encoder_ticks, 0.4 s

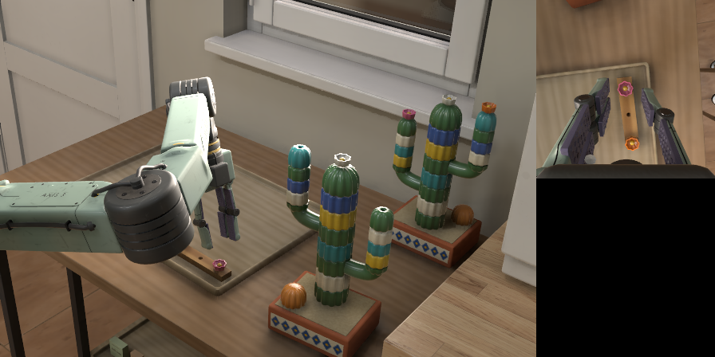R joints 80 104 -83 121 -84 100 -40, 599 -187 95, -4 -26 -96, -99 16 0, 39. Torso joints 583. Base. Camera -208 -955 860, 67 54 -50, 64 -77 3
2962,3234,1101,3430,1091,3188,1593,39,583,0,0,2048

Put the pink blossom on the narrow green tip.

2961,3210,1055,3440,1049,3162,1601,39,583,0,0,2048
